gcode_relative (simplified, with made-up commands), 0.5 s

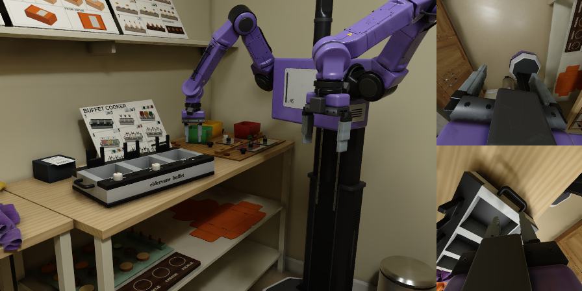R 373 -379 138, 0 0 -100, -87 48 0, 42. L 442 338 270, 0 0 -100, 0 -100 0, 94. Base. Camera 1170 881 472, -58 -78 -24, -81 59 1

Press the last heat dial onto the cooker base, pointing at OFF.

T1 G91 G1 X0.1 Y-0.3 Z-0.2
T2 G91 G1 X0.2 Y-0.3 Z0.0
M100 (base) 27.7 -3.5 -14.9
